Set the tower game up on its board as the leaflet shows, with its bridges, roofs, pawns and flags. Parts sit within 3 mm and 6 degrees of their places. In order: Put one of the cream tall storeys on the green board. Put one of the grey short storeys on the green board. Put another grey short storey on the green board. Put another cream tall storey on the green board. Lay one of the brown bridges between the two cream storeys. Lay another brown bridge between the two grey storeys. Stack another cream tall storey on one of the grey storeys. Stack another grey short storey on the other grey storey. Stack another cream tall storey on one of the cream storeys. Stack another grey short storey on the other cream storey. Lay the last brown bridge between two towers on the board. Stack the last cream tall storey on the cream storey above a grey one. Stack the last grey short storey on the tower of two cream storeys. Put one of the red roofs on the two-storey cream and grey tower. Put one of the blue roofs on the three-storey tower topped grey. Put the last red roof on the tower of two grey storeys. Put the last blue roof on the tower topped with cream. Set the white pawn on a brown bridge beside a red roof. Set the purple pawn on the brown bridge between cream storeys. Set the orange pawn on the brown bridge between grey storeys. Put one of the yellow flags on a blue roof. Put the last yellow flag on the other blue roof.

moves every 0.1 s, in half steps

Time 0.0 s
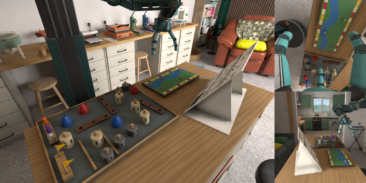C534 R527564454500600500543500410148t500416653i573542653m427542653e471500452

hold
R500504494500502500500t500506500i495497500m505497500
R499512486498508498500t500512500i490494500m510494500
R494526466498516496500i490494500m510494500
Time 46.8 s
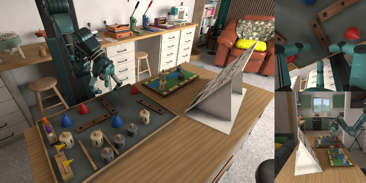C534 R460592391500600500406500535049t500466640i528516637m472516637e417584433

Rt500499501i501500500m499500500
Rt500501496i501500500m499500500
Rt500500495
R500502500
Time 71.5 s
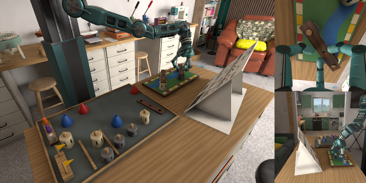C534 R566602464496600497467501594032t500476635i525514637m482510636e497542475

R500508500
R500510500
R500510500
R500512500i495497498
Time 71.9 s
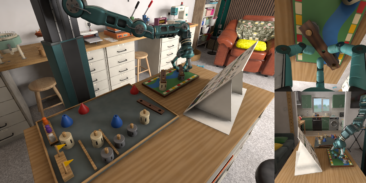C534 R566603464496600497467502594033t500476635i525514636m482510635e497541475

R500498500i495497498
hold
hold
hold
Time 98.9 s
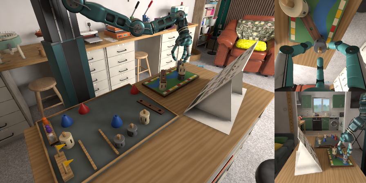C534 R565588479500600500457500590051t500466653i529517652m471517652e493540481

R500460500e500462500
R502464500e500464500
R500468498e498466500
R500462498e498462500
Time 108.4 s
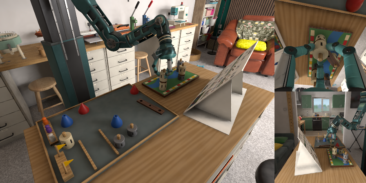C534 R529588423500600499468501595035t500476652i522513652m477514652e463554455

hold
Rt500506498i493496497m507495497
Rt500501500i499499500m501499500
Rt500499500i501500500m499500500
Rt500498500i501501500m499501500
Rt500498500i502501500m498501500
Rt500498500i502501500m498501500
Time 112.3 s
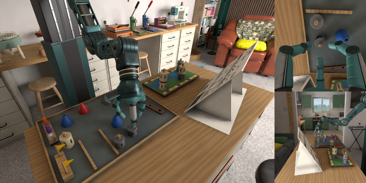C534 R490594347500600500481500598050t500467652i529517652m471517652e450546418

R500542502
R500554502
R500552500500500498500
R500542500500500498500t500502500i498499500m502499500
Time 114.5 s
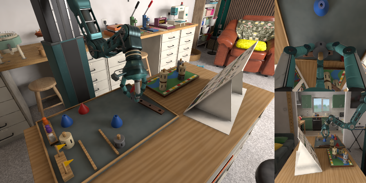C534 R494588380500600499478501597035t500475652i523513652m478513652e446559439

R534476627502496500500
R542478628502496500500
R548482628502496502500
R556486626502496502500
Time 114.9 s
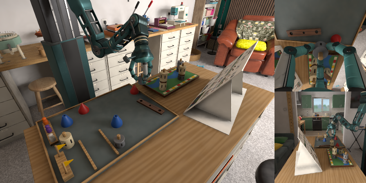C534 R502584407500600499475501597035t500475652i523513652m478513652e447561450

R564488621502496502500
R572490617502494500500
R577494610502494500500
R581498606502496500500
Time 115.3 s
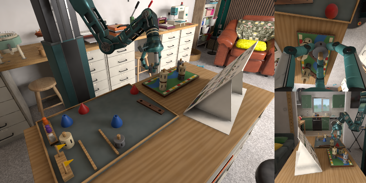C534 R517582432500600499471501596035t500475652i523513652m478513652e456558459

R583500596502496500500
R574510579502496500500
R557518557
R531522531
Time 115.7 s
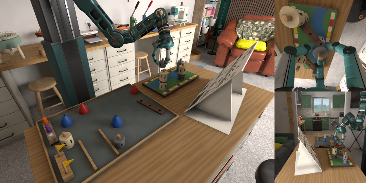C534 R532584450499600500469500595035t500475652i523513652m478513652e467552466

R508522510
R500518500
R500510498
R500504498
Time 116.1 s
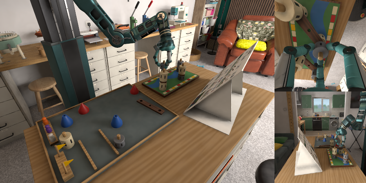C534 R533587451500600500469500595035t500475652i523513652m478513652e466552467

hold
hold
hold
R500500500500498500500
R500504500
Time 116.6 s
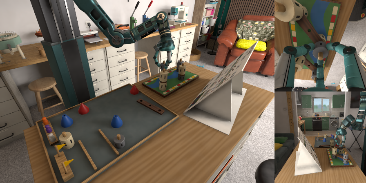C534 R534588451500600500468500595035t500475652i523513652m478513652e466553467

R500508500
R498510500
R498512500
R500512500
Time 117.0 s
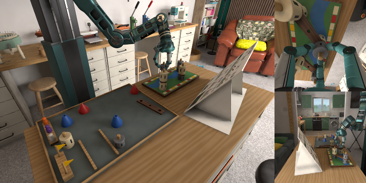C534 R533589451500600500468500595035t500475652i523513652m478513652e465553467

R500510500
R500508500
R500508500
R500510500
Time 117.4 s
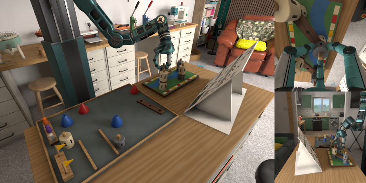C534 R533591451500600500468500595035t500475652i523513652m478513652e465553467

R500512500
R500500500
hold
hold
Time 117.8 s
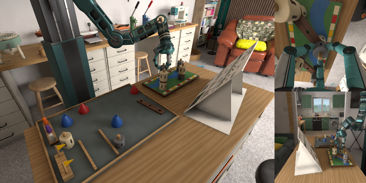C534 R533591451500600500468500595035t500475652i523513652m478513652e465553467

hold
R500500500
hold
Rt500506498i492495497m508495497
Rt500501499i498499499m502499499
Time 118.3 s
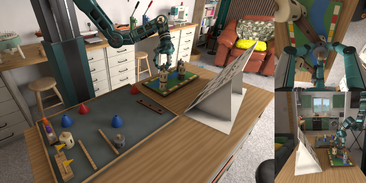C534 R534591451500600500468500595035t500475652i523513652m478513652e465553467

Rt500499500i501500500m499500500
Rt500499500i501501500m499501500
Rt500498500i501501500m498501500
Rt500498500i502501500m498501500
Rt500494500i504502500m496502500
Rm496502500
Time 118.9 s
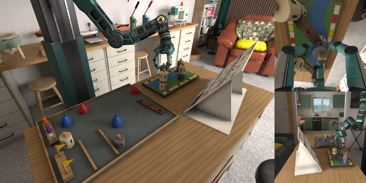C534 R534591451500600500468500595044t500470652i527515652m474515652e465553466

hold
hold
R500496500
R500484500
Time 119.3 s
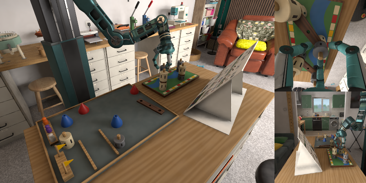C534 R533591451500600500468500595049t500467652i528516652m472516652e465553466

R500466500
R500442500
R498428496498502498500t500495500i504502500m496502500
R493436484498506498500t500490500i509505500m491505500
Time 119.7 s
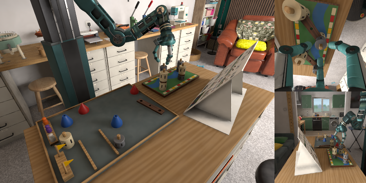C534 R533578451501600499469501595053t500465652i530517652m470517652e468551467

R484454465498514498500t500485500i513508500m486508500
R471470433498528494500t500483500i516509500m484509500
R460484408496540492500t500482500i517510500m483510500
R453498390494548492500t500483500i516509500m485509500
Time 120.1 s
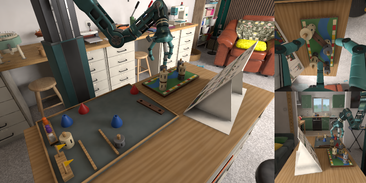C534 R527573435505600496492504600094t500444652i548528653m452528652e468551461

R451506384492550490500
R451512384492552492500
R453518386494552496500
R452524384496550502500
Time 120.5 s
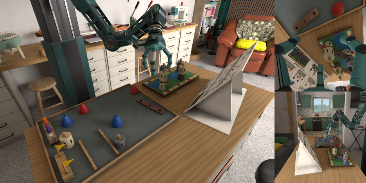C534 R516576410507599489530508595111t500436652i555532652m445532652e463553452

R456530384498550506500
R459540388500548508500
R461550400502544510500
R466562423502534510500
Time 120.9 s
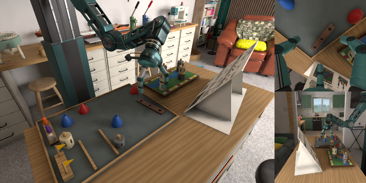C534 R508584389498599490557509581112t500436652i556532652m445532652e464549439

R477562447500524508500
R489548474500512504500
R498528494
R500516502500500500500
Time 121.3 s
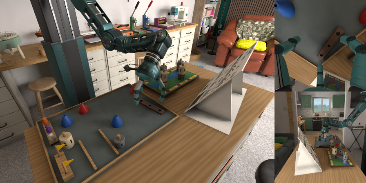C534 R505595382493599492566511575112t500436652i556532652m445532652e465547435

R500508500
hold
hold
R500514500
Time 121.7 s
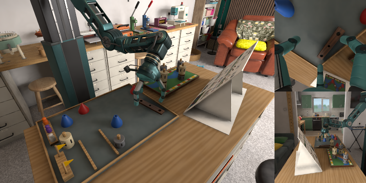C534 R505595382493599491566511574112t500436652i556532652m445532652e465547435

R500530500
R500544500502500500500
R500550500
R500540500
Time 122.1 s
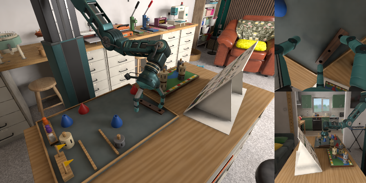C534 R505605382493599493566510575112t500436652i556532652m445532652e465546435

R500526500
R500512500
hold
hold
hold
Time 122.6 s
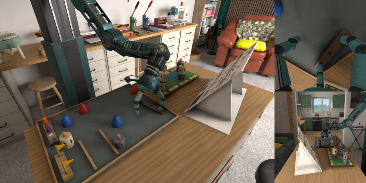C534 R505607382493599492566510575112t500436652i556532652m445532652e465546435

R500502500
hold
R500502500
R500502500
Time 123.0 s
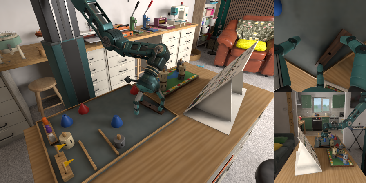C534 R505608382493599492566510575112t500436652i556532652m445532652e465546435

R498504492
R493504484
R493502480
R493502482
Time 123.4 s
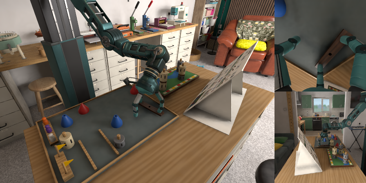C534 R504608379493599492566510575112t500436652i556532652m445532652e465546433

R496502490
hold
hold
R500490498m499501500
R500480498
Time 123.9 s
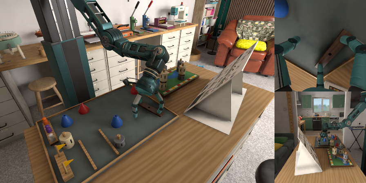C534 R503608378493599493566510575112t500436652i556532652m445532652e465545433

R500474500
R500476502
R500484500
R500494500
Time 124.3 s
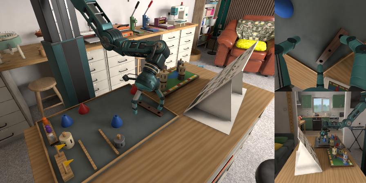C534 R503603378493599492566510575112t500436652i556532652m444532652e464546433

hold
hold
Rt500499500i501501500
Rt500494501i505503501m495503501
Rt500487501i511506501m489506501
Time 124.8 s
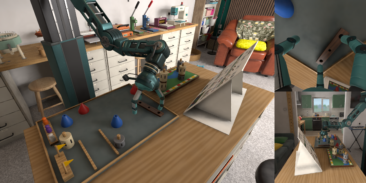C534 R503603378493599492566510575119t500433653i559534653m441534653e464546433

Rt500486501i515508500m485509500
Rt500487500i512507500m488507500
Rt500491499i507504499
hold
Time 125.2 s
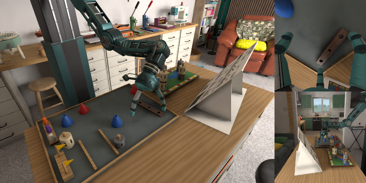C534 R503603378493599492566510575148t500417653i573542653m427542653e465546433

hold
hold
R502484502t500510500i495497500m505497500
R506466506502500500500t500513500i490494500m510494500
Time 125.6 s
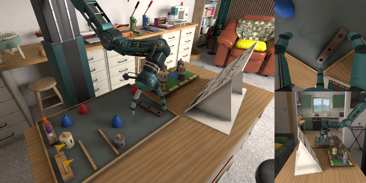C534 R504601378493599492566510575145t500421653i570540653m430540653e465546433

R517448519506502496500t500512500i490494500
R528442535510504492500t500508500i490494500m508495499
R528464535510504492500t500505500i490494500m509495499
R523492527510502494500t500504500i490494500m509495500
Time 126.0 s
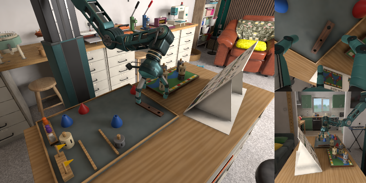C534 R509592384498600498568502573118t500432653i557533653m442534652e467544433

R513504513506502496500t500505500i490494500m510494500
Rt500507500i490494500m510494500
Rt500508500i490494500m510494500
Rt500508500i490494500m510494500
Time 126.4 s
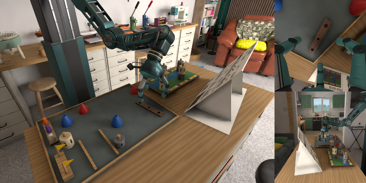C534 R510592385500600500568500573095t500440653i545526653m453527653e467544433

Rt500508500i490494497m510494499
Rt500508500i490494492m510494495
Rt500508500i490494488m510494490
Rt500509500i491495487m511494486
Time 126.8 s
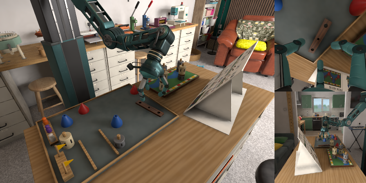C534 R510592385500600500568500573068t500449653i532518643m466519646e467544433

Rt500512494i496498493m504498493
Rt500512490i497498495m504498493
Rt500511487
Rt500509493i498499498m502499498
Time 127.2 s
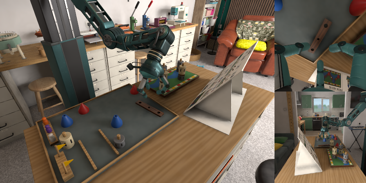C534 R510592385500600500568500573051t500464642i528516637m472516637e467544433

Rt500505500i495497497m505497497
Rt500500499i501500500m500500499
R500502500t500501496i501500500
R498516500t500499496
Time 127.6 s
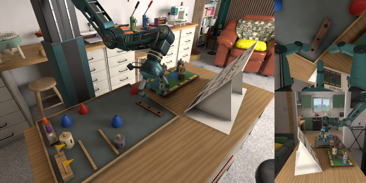C534 R510593385500600500568500573047t500467639i527516636m473516636e467544433

R498532500500498500500t500501497
R500556500500496500500
R500572500500496500500t500501499
R500572500
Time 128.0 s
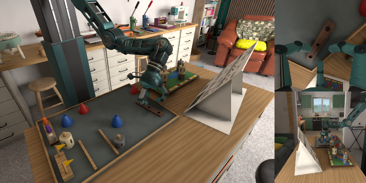C534 R510606385499600501567500575048t500468637i527516636m472516636e466545434

R500562500
R500542500
R500524500
R500510500
